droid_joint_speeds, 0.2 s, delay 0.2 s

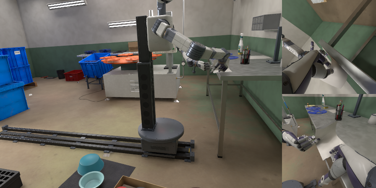R joints 56 33 -79 89 96 -45 2, 487 6 815, -45 34 -83, 66 75 -5, 68, tips 15 -12 123, 15 98 125, 6 44 74, -10 40 67, -21 39 60. L joints 27 55 -83 116 -72 -38 13, 480 138 830, 100 4 5, -5 96 28, 0, tips 16 -39 125, 19 -51 126, 6 -45 63, -10 -43 56, -22 -42 51. Torso joints 688. Base. Camera 302 -1618 1146, -27 91 -30, 96 26 -7

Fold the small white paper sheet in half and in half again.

[0.00, 0.00, 0.00, 0.00, 0.00, 0.00, 0.00, 0.32, 0.000, 0.000, 0.000, 0.000, 0.000, 0.000, 0.000, 0.000, 0.000, 0.000, 0.000, 0.000, 0.000, 0.000, 0.000, 0.33, -0.09, -0.28, 0.14, 0.95, -0.32, -1.28, 1.00, 0.000, 0.000, 0.000, 0.000, 0.000, 0.000, 0.000, 0.000, 0.000, 0.000, 0.000, 0.000, 0.000, 0.000, 0.000, 0.000, 0.000, 0.000, 0.00]
